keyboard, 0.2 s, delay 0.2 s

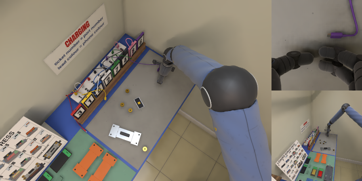R 185 1049 495, -1 100 0, 44 0 90, 9, tips 0 -18 158, 15 13 159, -15 14 160. Base. Camera 1880, 1 94 35, 100 -1 0

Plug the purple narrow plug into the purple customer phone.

> r1 z8
